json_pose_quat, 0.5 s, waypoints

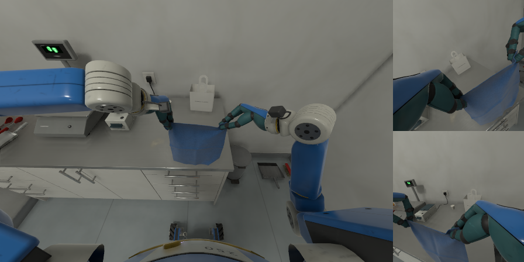R 440 -90 1216, 0 78 -62, 100 0 0, 0, tips 15 39 125, 20 50 125, 5 47 126. L 441 89 1218, -2 -20 -98, -100 9 0, 0, tips 15 -38 125, 19 -50 125, 5 -47 125. Base. Head 0 48. Camera 132 0 1529, 67 0 -74, 0 -100 0
{"right": {"position": [0.440, -0.090, 1.216], "rotation": [0.309, -0.637, -0.636, -0.308], "gripper": 0.000, "thumb": [0.015, 0.039, 0.125], "index": [0.020, 0.050, 0.125], "middle": [0.005, 0.047, 0.126]}, "left": {"position": [0.441, 0.089, 1.218], "rotation": [0.075, 0.671, -0.735, 0.070], "gripper": 0.000, "thumb": [0.015, -0.038, 0.125], "index": [0.019, -0.050, 0.125], "middle": [0.005, -0.047, 0.125]}, "base": [0.000, 0.000, 0.000], "head": [-0.001, 0.837]}

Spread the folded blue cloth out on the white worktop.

{"right": {"position": [0.424, -0.090, 1.213], "rotation": [0.332, -0.626, -0.648, -0.278], "thumb": [0.017, 0.058, 0.118], "index": [0.019, 0.037, 0.120], "middle": [0.005, 0.041, 0.122]}, "left": {"position": [0.426, 0.089, 1.214], "rotation": [0.104, 0.677, -0.728, 0.031], "gripper": 0.001, "thumb": [0.017, -0.057, 0.118], "index": [0.019, -0.038, 0.120], "middle": [0.005, -0.041, 0.122]}}
